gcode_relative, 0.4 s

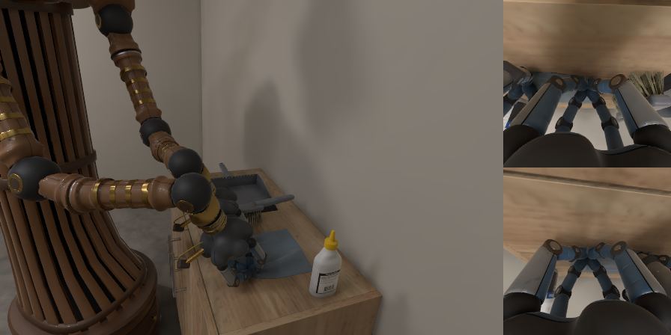R 833 -110 15, 31 39 -87, -17 92 35, 5, tips 0 -13 171, 13 1 172, 0 11 172, -11 0 171. L 754 -19 21, 35 36 -87, -93 4 -36, 4, tips 0 13 176, 12 -1 175, 0 -10 174, -9 1 174. Camera 1070 -666 552, -37 84 -39, 91 42 5

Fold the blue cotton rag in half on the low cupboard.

T1 G91 G1 X0.3 Y-0.1 Z1.7 A0.0 B0.0 C0.0 S0.0
T1 M100 (thumb) 0.0 2.8 -0.2
T1 M100 (index) -3.2 -0.4 -0.6
T1 M100 (middle) 0.0 -2.7 -1.3
T1 M100 (ring) 2.9 0.3 -0.1
T2 G91 G1 X0.0 Y0.0 Z1.4 A0.0 B0.0 C0.0 S0.0
